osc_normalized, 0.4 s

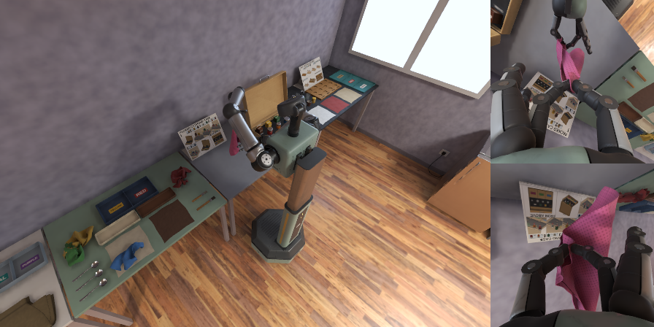R 570 -41 237, 80 47 -36, -51 86 -1, 0, tips 0 -12 144, 23 87 141, 0 5 144, -23 88 141. L 587 5 462, -2 -4 -100, -57 82 -2, 0, tips 0 7 144, 23 -78 145, 0 -5 148, -23 -77 145. Base. Camera -516 891 1618, 49 -43 -76, -67 -74 -1

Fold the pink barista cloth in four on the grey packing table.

[-0.040, -0.079, 0.098, -0.115, 0.146, 0.253, 1.00, 0.000, 0.000, 0.000, 0.000, 0.006, -0.007, 0.000, 0.000, 0.000, 0.000, 0.000, 0.001, -0.007, 0.103, -0.124, -0.117, 0.064, 0.239, 1.00, 0.000, 0.000, 0.000, 0.000, 0.000, 0.000, 0.000, 0.000, 0.000, 0.000, 0.000, 0.000, 0.000, 0.000, 0.000]
